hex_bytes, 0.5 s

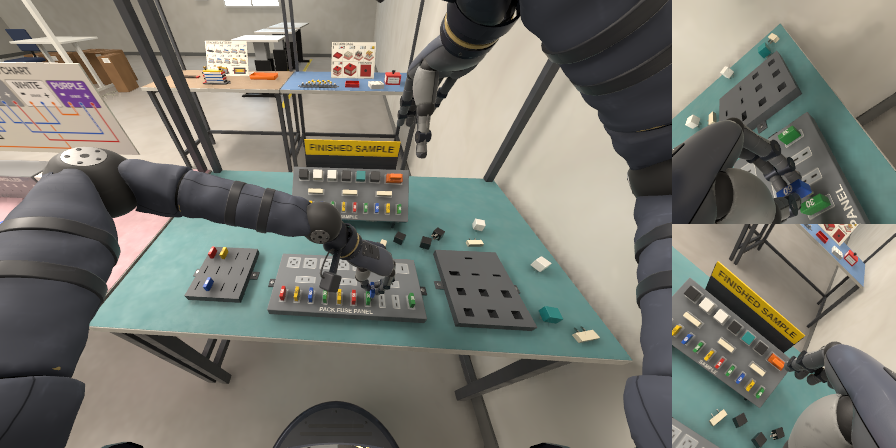R 124 153 362, 0 100 0, 0 0 100, 96, tips 15 -12 123, 21 106 124, 4 106 125, -13 107 122, -28 104 102. L 85 464 260, 4 100 1, -100 4 2, 5, tips 15 -36 124, 24 -56 126, 6 -56 126, -10 -42 56, -22 -42 51. Base. Head 0 45. Camera 552, 0 71 71, 100 0 0

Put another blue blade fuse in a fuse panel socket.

8008008008008008000008008008008008008008008008008008008008008008008226C9954800800800FFF800800800800800800800800800800800800800800800800800800800800
